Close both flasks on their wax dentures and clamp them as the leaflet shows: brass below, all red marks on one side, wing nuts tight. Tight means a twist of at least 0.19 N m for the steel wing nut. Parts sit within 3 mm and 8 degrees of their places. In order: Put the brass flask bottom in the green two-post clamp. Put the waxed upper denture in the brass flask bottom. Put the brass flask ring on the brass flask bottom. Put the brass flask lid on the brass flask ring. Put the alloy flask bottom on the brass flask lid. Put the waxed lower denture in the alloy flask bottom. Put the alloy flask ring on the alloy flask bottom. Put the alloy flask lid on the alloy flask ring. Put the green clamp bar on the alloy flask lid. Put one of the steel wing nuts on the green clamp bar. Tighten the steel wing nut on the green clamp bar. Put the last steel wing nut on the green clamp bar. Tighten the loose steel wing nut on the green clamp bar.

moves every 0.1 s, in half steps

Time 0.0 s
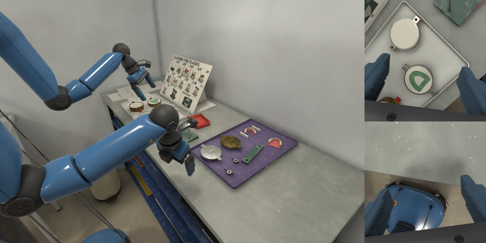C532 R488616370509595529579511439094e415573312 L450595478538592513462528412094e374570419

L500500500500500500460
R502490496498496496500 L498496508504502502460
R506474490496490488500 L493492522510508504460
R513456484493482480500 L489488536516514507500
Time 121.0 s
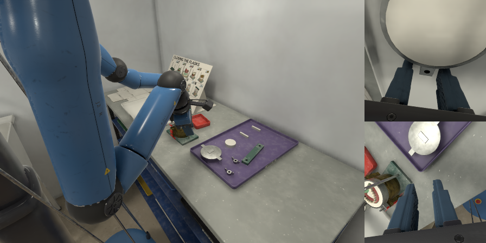C532 R499599396519591537499538407023e453573308 L463639514477591535416499446034e426553442

L509456482
L511452482
L509464484
hold
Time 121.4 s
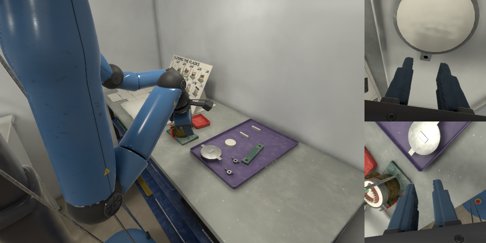C532 R499599396519591537499538408023e453573308 L465631511478591535416500446034e423557436

hold
hold
hold
L498496500496500496500
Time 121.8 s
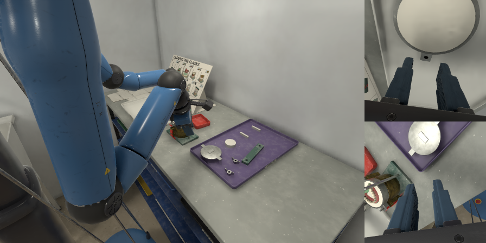C532 R499599396519591537499538407023e453573308 L465631511478591534416500446034e423557436

L498494502490500492500
L498496502482500489500
L498494504476500487500
L498494504473500485500
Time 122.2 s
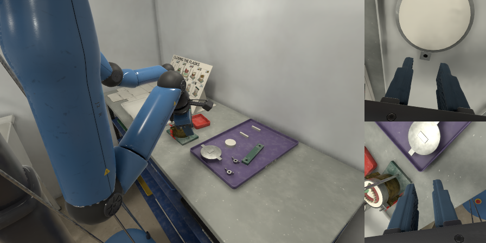C532 R499599396519591537499538408023e453573308 L465630511486597521416499446034e422556439

L498492504473500483500
L498492504475500483500
L498492504477500485500
L498506502482500489500
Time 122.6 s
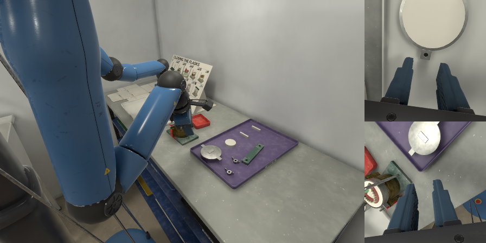C532 R499599396519591537499538408023e453573308 L464628512498600502416500447034e420553447

L498518500490500494500
L498516498
L500504500
hold
hold
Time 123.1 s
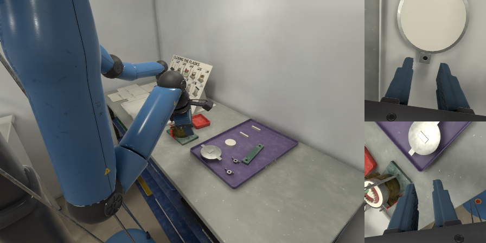C532 R499599396519591537499538407023e453573308 L464631512500600499416500446034e420551449

L500514500
L502532502500502500500
L502540502
L502540502
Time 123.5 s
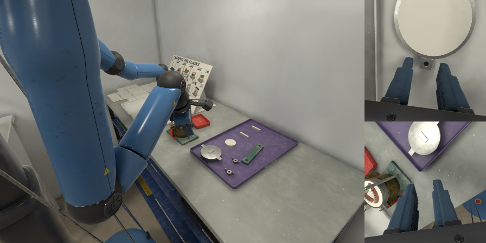C532 R499599396519591537499538408023e453573308 L464637513500600499415499447034e423547452

L500534502
L500522500
hold
L500502500
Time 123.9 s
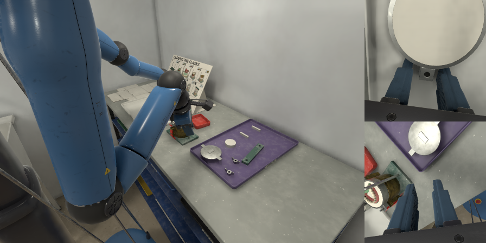C532 R499599396519591537499538407023e453573308 L464642513500600499415499447034e426540458

hold
hold
L500500500500500500466
hold
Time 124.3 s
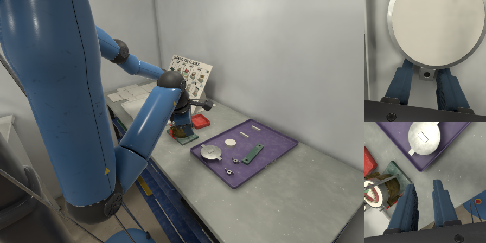C532 R499599396519591537499538407023e453573308 L464643513500600500415500447034e427539459

hold
hold
hold
L498500498
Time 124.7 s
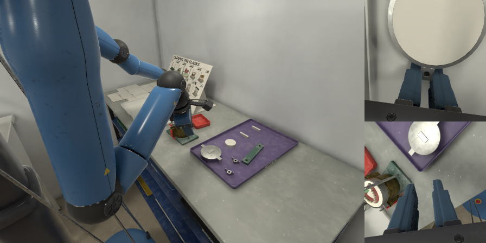C532 R499599396519591537499538408023e453573308 L465642513500600500415500447016e427538459

L498498498
L498484500
L500468500
L500458498
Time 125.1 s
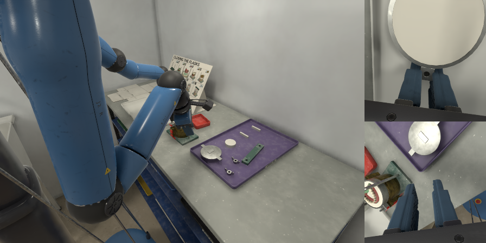C532 R499600397519591537499538407023e453573308 L464638513500600500415500447016e424546454

L498458498
L498472498
hold
L502498500
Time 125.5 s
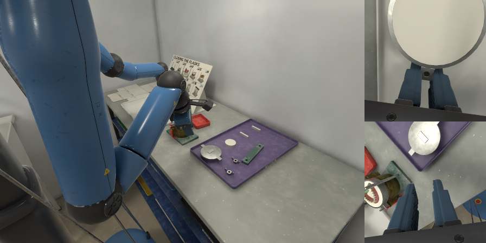C532 R499599396519591537499538408023e453573308 L464634512500600500415500447015e421550450

hold
hold
hold
L496492490504506494500
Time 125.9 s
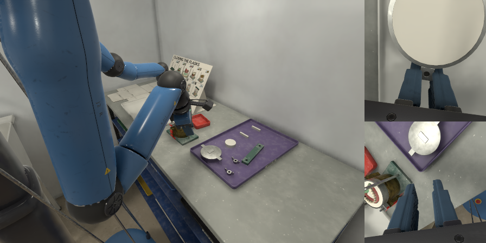C532 R499599396519591537499538407023e453573308 L464633513500600500415500448015e421550450

L493486478510514490500
L489480466514522489500
L488474457521526487500
L486472451525528487500
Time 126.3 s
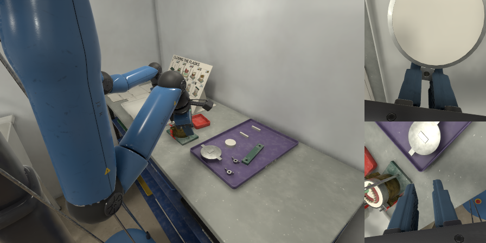C532 R499599396519591537499538407023e453573308 L462629505510599513408514464015e411563435

L486470449527532487500
L488466442526536489500
L491464434526540491500
L497464422522548497500
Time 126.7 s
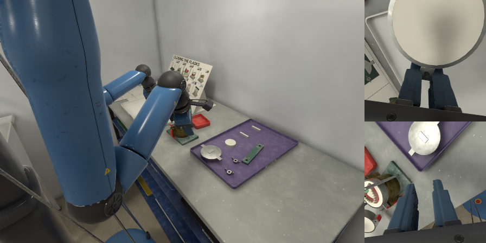C532 R499599396519591537499538407023e453573308 L460621491524593528403525497015e398572414

L506466408518554505500
L514468404512556510500
L520470403508556512500
L526476407501554518500
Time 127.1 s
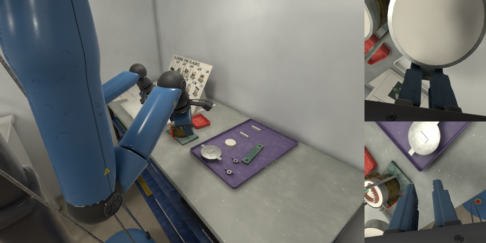C532 R499599396519591537499538407023e453573308 L463614469528593525410516540015e389574402

L527484415495550524500
L531490427491544526500
L532494437487538526500
L534496443485536527500
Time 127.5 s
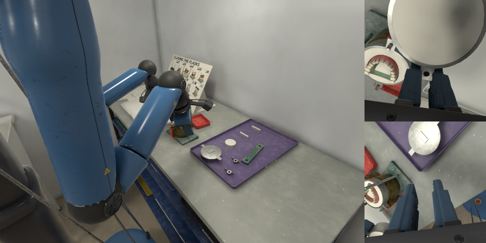C532 R499599396519591537499538407023e453573308 L469613453515598512426504567015e393573404

L536496445483534527500
L549496464483528523500
L566496491485524517500
L577498521490514512500
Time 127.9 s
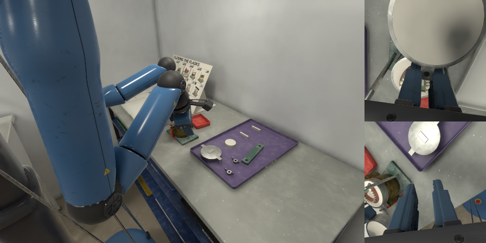C532 R499599396519591537499538408023e453573308 L482612448501600499442501581015e409570411

L582500547
L580500555
L572498551
L551500536
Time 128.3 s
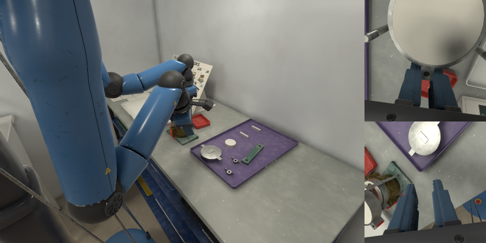C532 R499600397519591537499538407023e453573308 L499613459500600498442502581015e427561421

L529504521
L514504511
hold
hold
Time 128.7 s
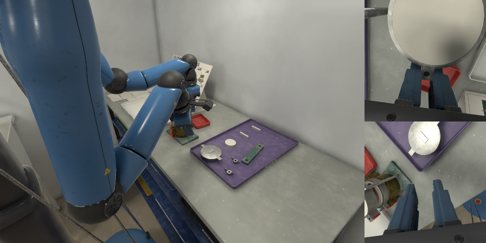C532 R499599396519591537499538407023e453573308 L501614461500600498442501581015e431558424

hold
L500502498502502502500
L502508498
L502512498
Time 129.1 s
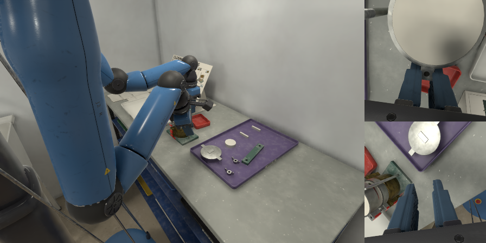C532 R499599396519591537499538407023e453573308 L502616461500600500443500582015e431558424

L500510500
L500504500
L498500500
hold
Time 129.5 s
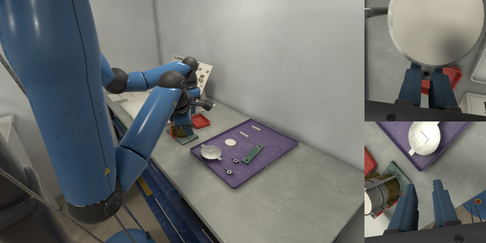C532 R499599396519591537499538407023e453573308 L502617461500600499442500582015e431558424

hold
L500508500
L500516500
L498512498
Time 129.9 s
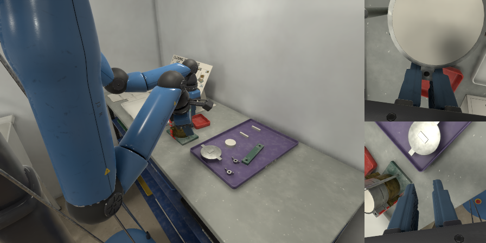C532 R499599396519591537499538407023e453573308 L502619461500600499442500582015e431558424

hold
hold
R498500500500500500504 L500500500500500500519
hold
hold
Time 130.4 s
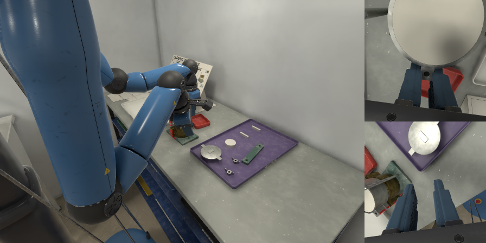C532 R499600396519591537499538407027e453573308 L502619461500600499443500582018e431558424

hold
hold
hold
R504502502502508504500 L498488500
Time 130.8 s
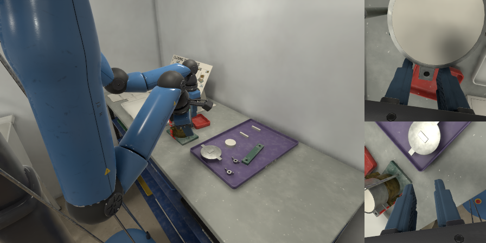C532 R499600396519591537499538407027e453573308 L502620461500600499442500582034e431558424

R510510504504524510500 L500468500
R516518509507542516500 L494448502502498496500
R521526515511560522500 L480436505506496490500
R525530519513572527500 L464440509511492484500
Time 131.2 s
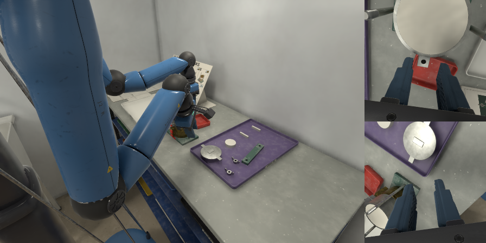C532 R502604399519591536466541415027e454573310 L500609462503600502441500581034e428560422

R525532519513576529500 L452450512515488477500
R525532519513578529500 L443460516517486473500
R525530519513578529500 L437464516517484473500
R525530517511576528500 L427464517513482476500
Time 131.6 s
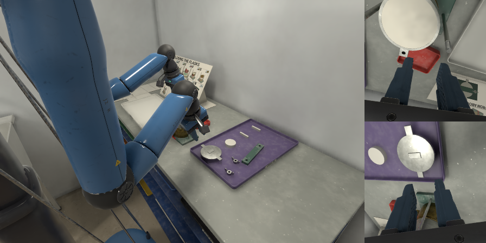C532 R508611403519592534417534455027e457574316 L488599464522596515433503575034e411569415

R523532515505574528500 L415466519511482480500
R521530515499570528500 L407472518509480486500
R520528513495566528500 L401480518504478492500
R520526511493564528500 L399490518502476498500
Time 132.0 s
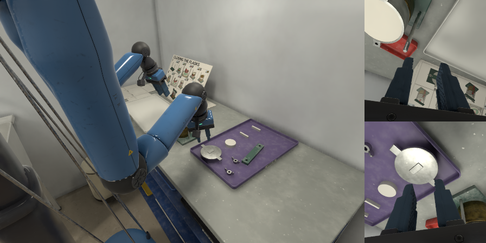C532 R513618406515596524401514507027e462574325 L468593468530592525424507564034e395573407

R520526511491564526500 L397498518500476502500
R520526511487564522500 L397506518500478502500
R518526511485566519500 L397514518502478502500
R518524511485566517500 L399522518504476502500
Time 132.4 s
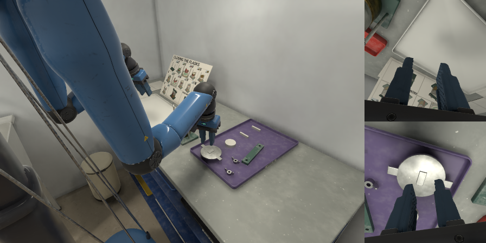C532 R517624409506599510416500554027e470572336 L445594472525592530414507550034e385574399

R518524511485562513500 L405526516506478500500
R514526509488550510500 L419526513506482500500
R508530504494530506500 L440520510504486500500
R504526502498514502500 L462514507502490500500
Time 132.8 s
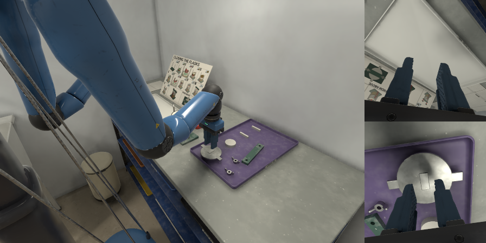C532 R520631411500600500441500581027e476569345 L428599475521591536408506538034e380573388

L484506503
hold
R500500500500500500500
hold
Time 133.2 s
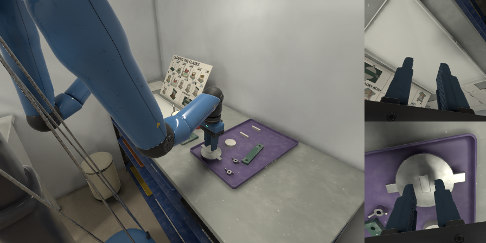C532 R520632411499600499443500582027e476569345 L426599476520591537407506536034e380573387

hold
R502510500
R502524498
R500526498
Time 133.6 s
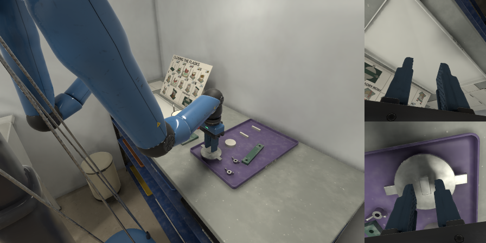C532 R521635411499600499443500582027e476569345 L426599476520591537407506536034e380573387

R500520500
R500512500
hold
hold
R500498500500502500472
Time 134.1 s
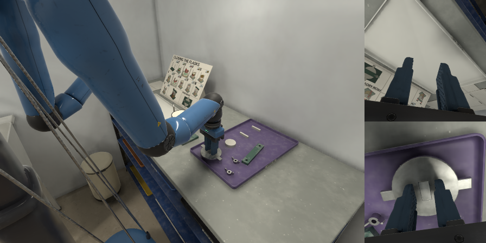C532 R521638411499600499443500582027e477569346 L426599476520591537407506536034e380573387

hold
R500500500
hold
hold
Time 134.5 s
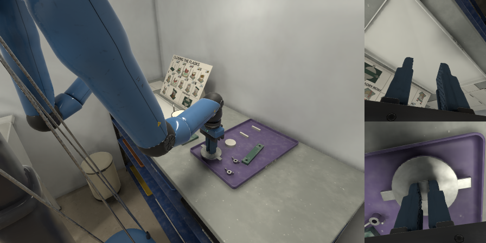C532 R521638411499600499444500583013e477568346 L426599476520591537407506536034e380573387

hold
R500498498
R500484498
R500466500
R500458502
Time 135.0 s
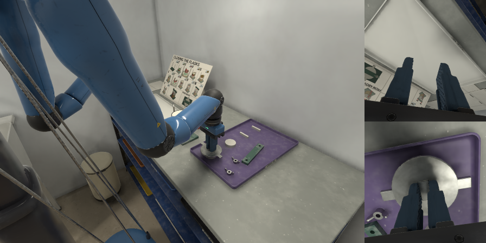C532 R521633411499600499444500583013e476569345 L426600476520591537407506536034e380573387

R500460502
R500474500
hold
hold
hold
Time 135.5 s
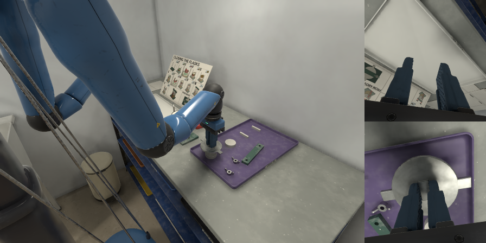C532 R521629411499600499444500583013e476569345 L426599476520591537407506536034e380573387

R488486506506508498500
R474470509510520496500
R459454512516532497500
R449442518520540497500
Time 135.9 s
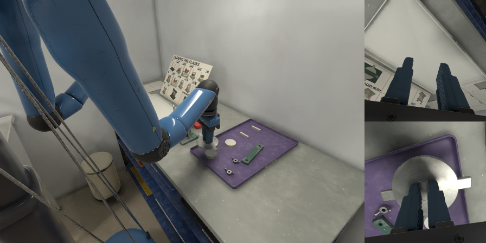C532 R516623413502600507456495590013e472571341 L426600476519591537407506536034e380573387

R443436520522544499500
R443434522524544501500
R443436522526544501500
R443438522526546503500
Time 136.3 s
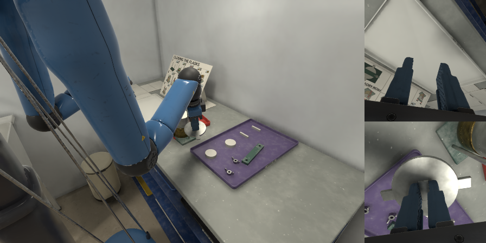C532 R503608417508597524489477597013e465573333 L426599476520591537407506536034e380573387

R443442528522548509500
R443454534515552515500
R448478542503552518500
R458502548491548520500 L500500500
